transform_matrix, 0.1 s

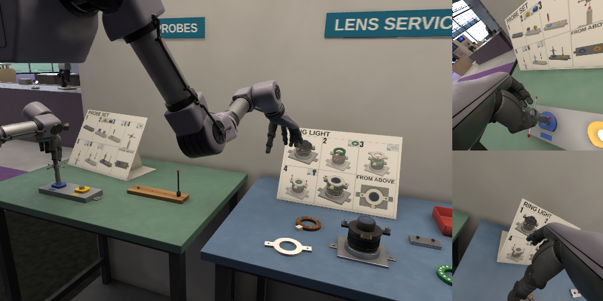R 584 -428 1120, 7 3 -100, 91 -41 5, 96, tips 15 -12 123, 26 105 124, 5 106 125, -16 106 122, -40 102 103. L 392 409 1015, 0 -1 -100, -77 -64 1, 23, tips 15 -28 125, 22 -66 125, 5 -66 125, -11 -40 66, -27 -37 59. Base. Camera -449 -623 1399, 90 34 -28, 36 -93 2
right matrix: 0.411 0.909 0.069 0.584 0.910 -0.413 0.026 -0.428 0.052 0.052 -0.997 1.120; gripper: 0.096; thumb: 0.015 -0.012 0.123; index: 0.026 0.105 0.124; middle: 0.005 0.106 0.125; ring: -0.016 0.106 0.122; little: -0.040 0.102 0.103
left matrix: 0.640 -0.768 -0.002 0.392 -0.768 -0.640 -0.010 0.409 0.006 0.008 -1.000 1.015; gripper: 0.023; thumb: 0.015 -0.028 0.125; index: 0.022 -0.066 0.125; middle: 0.005 -0.066 0.125; ring: -0.011 -0.040 0.066; little: -0.027 -0.037 0.059
base: 0.000 0.000 0.000

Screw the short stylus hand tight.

right matrix: 0.411 0.909 0.068 0.584 0.910 -0.413 0.027 -0.428 0.053 0.051 -0.997 1.120
left matrix: 0.918 -0.396 -0.003 0.393 -0.396 -0.918 -0.004 0.410 -0.001 0.005 -1.000 1.015; gripper: 0.017; thumb: 0.015 -0.033 0.125; index: 0.022 -0.063 0.125; middle: 0.005 -0.063 0.125
